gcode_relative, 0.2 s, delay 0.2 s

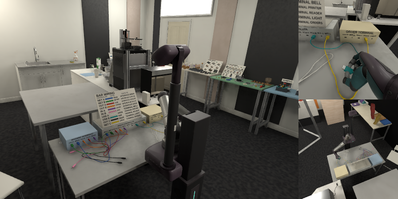R 461 -361 40, 14 51 -85, 96 -29 -2, 4, tips 19 32 107, 18 58 109, 6 45 63, -10 43 56, -22 42 50. Base. Camera -656 796 901, 73 -59 -34, -62 -78 4

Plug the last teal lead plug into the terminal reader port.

G91 G1 X17.3 Y-8.7 Z5.5 A1.3 B-0.6 C-13.4 S0.0
M100 (thumb) 1.0 3.1 -1.1
M100 (index) 1.0 -3.0 -1.2
